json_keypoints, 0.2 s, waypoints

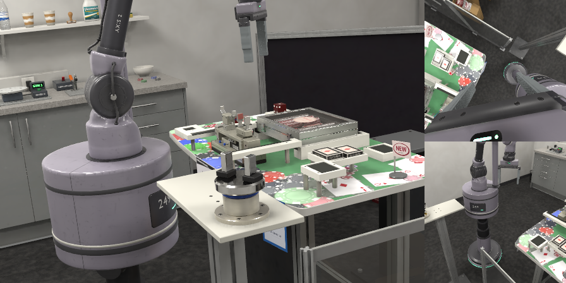R 345 275 1341, 4 1 -100, -4 -100 -1, 110. Camera 866 -1302 1552, -38 89 -26, 92 37 -8
{"arm": {"points": [340.5, 274.3, 1461.1, 347.9, 339.9, 1341.7, 342.7, 210.0, 1340.8]}}

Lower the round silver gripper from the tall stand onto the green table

{"arm": {"points": [359.9, 179.7, 1454.6, 372.3, 243.4, 1334.6, 363.7, 113.7, 1335.3]}}
